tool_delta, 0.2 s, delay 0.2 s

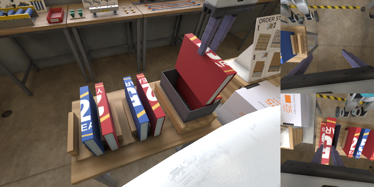R 230 235 397, -2 100 5, -95 0 -32, 34. L -524 258 140, 0 100 0, -88 0 -47, 128. Base. Head -28 49. Camera 558, 0 76 65, 100 0 0

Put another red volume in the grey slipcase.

R506499517500500500466 L501501500500500500500 B500500500 E500500
